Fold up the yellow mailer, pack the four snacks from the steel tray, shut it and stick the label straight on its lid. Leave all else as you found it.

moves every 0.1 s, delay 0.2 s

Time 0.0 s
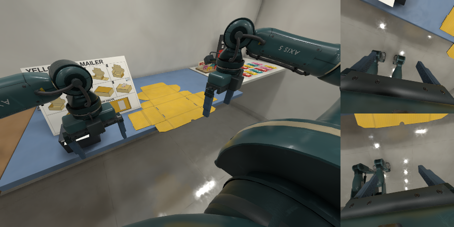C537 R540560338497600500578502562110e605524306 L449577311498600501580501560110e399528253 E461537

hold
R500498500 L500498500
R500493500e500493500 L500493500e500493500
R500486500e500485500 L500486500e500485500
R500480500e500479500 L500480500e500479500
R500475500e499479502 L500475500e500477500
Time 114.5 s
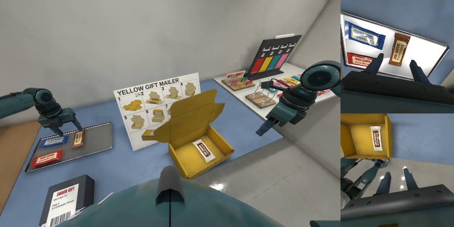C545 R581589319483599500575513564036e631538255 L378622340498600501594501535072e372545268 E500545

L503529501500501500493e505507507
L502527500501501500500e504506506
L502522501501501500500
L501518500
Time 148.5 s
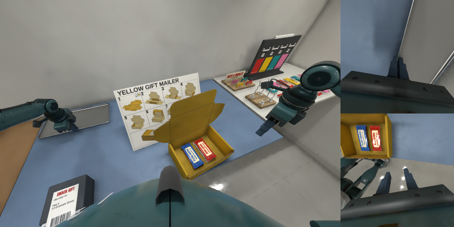C545 R581589319483599500575513564036e631538255 L365636356492598517470481593003e378551276 E500545

hold
L501497500500500500513
L500482500e496488499
L503465501499500499506e493483493
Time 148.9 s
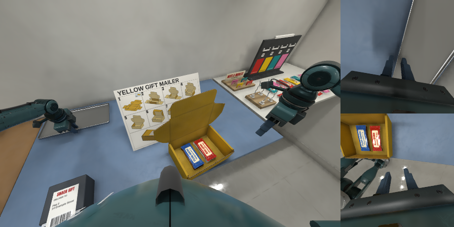C545 R581589319483599499575513564036e631538255 L365636356491598518470480593025e377551276 E500545

L518456502498499496500e494482495
L533454502496498492500e497483498
L540453504495498490500e501483504
L541454503495498490503
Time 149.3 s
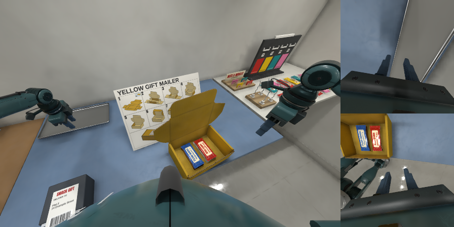C545 R582589319483599500575513564036e631538255 L370622356495599516468483593036e375546274 E500545

L542453504495499490500
L542452503495499490500
L542453504495498490500
L541453504495498490503
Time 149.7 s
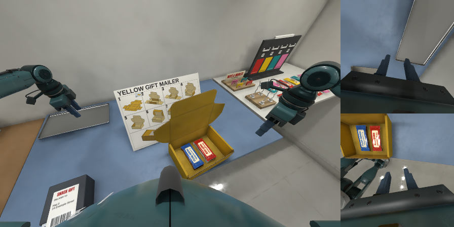C545 R582589319483599499575513564036e631538255 L387602358509599509465494593039e376539275 E500545

L541454504495499490500e511485514
L541454504495499490500e513483515
L542454504495498491500
L543456505495498490503
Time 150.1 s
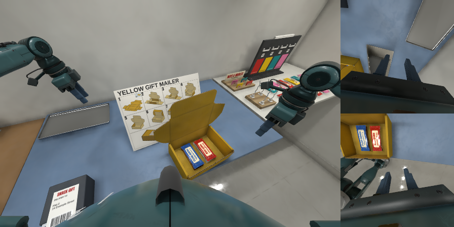C545 R581589319483599500575513564036e631538255 L405582359523597503462506592042e379534280 E500545

L548463509494498489500
L553474513494498487500
L558488516493498486500
L559499518493497486503e532504525
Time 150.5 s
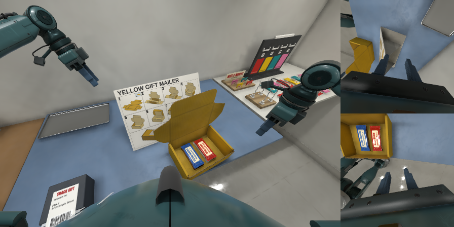C545 R582589319483599500575513564036e631538255 L425565363538593496461520590045e387528288 E500545

L560503520493497486500
L560503521494497485500
L560504520494497485500
L555504519494497487500
